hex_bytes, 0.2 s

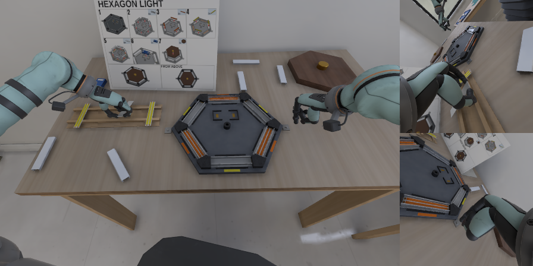R 258 405 329, 0 100 0, -40 0 92, 0, tips 18 37 67, 15 40 104, 5 37 62. L -260 443 390, 6 100 0, -100 6 -2, 8, tips 14 -24 91, 15 -51 92, 6 -37 59. Base. Head 12 46. Camera 493, -2 81 59, 100 3 0

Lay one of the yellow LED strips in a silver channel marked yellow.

800800800800800800FFF8008008008008008008008008007FD7F8765800800800ECD800800800800800800800800800800800800800800
